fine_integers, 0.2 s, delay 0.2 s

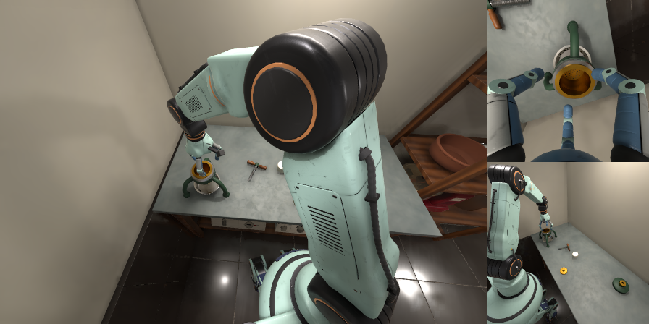R 429 261 180, 0 0 -100, -30 95 0, 83, tips 0 -49 147, 43 25 146, -43 25 146. Base. Camera 43 195 700, 56 -13 -82, -22 -98 0
42853,26096,17992,-4744,31045,29,8273,0,-4942,14679,4254,2474,14641,-4267,2501,14647,0,0,0

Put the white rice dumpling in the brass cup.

42921,16898,16300,-4742,31054,5,7541,0,-4647,14682,3853,2248,14642,-3753,2150,14649,-9,11,-1
